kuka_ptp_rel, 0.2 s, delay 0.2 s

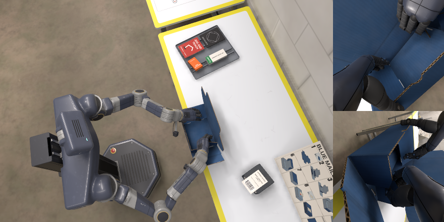R joints 35 64 -67 75 78 -58 -80, 634 -100 849, 61 1 -79, -8 100 -5, 0, tips 19 57 116, 21 70 124, 3 64 121, -13 81 122, -28 83 109. L joints 14 56 -53 90 17 -97 30, 569 78 867, 4 19 -98, -99 15 -1, 96, tips 17 11 122, 26 -107 124, 4 -106 125, -12 -108 121, -28 -103 103. Torso joints 465. Base. Camera 468 -375 2353, -1 34 -94, 96 -25 -10

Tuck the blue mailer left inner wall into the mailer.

L: PTP_REL {A1 0.78, A2 0.96, A3 0.24, A4 -1.13, A5 3.24, A6 -0.15, A7 -3.21}
L: SET_thumb({thumb_x -0.9, thumb_y -0.2, thumb_z 0.0})
L: SET_ring({ring_x -0.2, ring_y 2.8, ring_z 0.5})
